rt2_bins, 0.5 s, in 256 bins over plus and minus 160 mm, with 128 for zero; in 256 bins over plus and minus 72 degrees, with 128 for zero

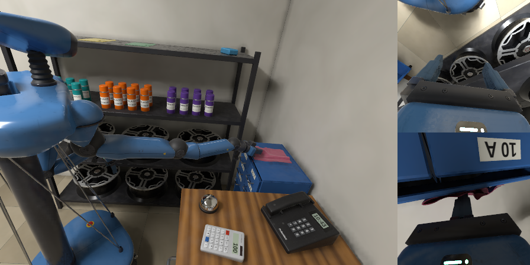R 889 -556 909, 85 -36 -38, 39 92 0, 0. L 302 212 609, 14 0 -99, 0 100 0, 94. Camera -105 -918 1513, 67 58 -47, 69 -72 9

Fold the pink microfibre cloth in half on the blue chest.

0 118 133 142 128 128 128 203 128 128 128 128 128 128 0
